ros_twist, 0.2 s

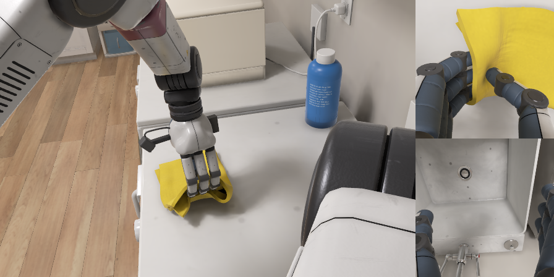R 507 22 547, 0 0 -100, 0 100 0, 126, tips 0 -75 145, 23 74 147, 0 74 147, -23 74 147. L 430 523 367, 4 -18 -98, -23 96 -18, 4, tips 0 11 145, 23 -11 146, 0 -11 147, -23 -8 147. Camera 430 -74 901, 3 81 -58, 99 -11 -9

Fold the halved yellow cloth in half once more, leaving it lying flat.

right_twist: {linear: {x: 0.000, y: -0.001, z: 0.000}, angular: {x: 0.00, y: 0.00, z: 0.00}}
right_gripper: {position: 0.126}
right_thumb: {thumb_x: 0.000, thumb_y: 0.000, thumb_z: 0.000}
right_index: {index_x: 0.000, index_y: 0.000, index_z: 0.000}
right_middle: {middle_x: 0.000, middle_y: 0.000, middle_z: 0.000}
right_ring: {ring_x: 0.000, ring_y: 0.000, ring_z: 0.000}
left_twist: {linear: {x: -0.013, y: 0.060, z: 0.037}, angular: {x: -0.63, y: -0.15, z: 0.00}}
left_gripper: {position: 0.001}
left_thumb: {thumb_x: 0.000, thumb_y: 0.000, thumb_z: 0.000}
left_index: {index_x: 0.000, index_y: -0.002, index_z: 0.006}
left_middle: {middle_x: 0.000, middle_y: 0.000, middle_z: 0.000}
left_ring: {ring_x: 0.000, ring_y: 0.000, ring_z: 0.000}
